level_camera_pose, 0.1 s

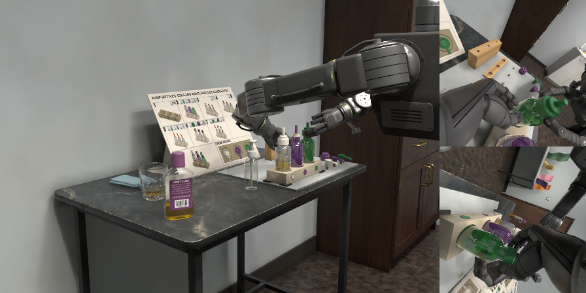R 287 255 1458, -86 43 30, -33 0 -95, 29, tips 13 19 104, 20 61 105, 6 61 105, -8 33 55, -18 33 49. L 246 298 1470, 84 42 -33, -12 -45 -88, 14, tips 13 -26 105, 17 -53 105, 4 -53 106, -11 -53 102, -23 -55 92. Base. Camera 397, 0 20 98, 100 1 0
R572564615414543530467500405029t500500500i500500500m500500500r500500500l500500500 L562575617584542467488455412014t500500500i500500500m500500500r500500500l500500500 B500500500

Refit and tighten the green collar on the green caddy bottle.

R572564615415543530467500405011t507548470i497473490m499475488r500501499l500500498
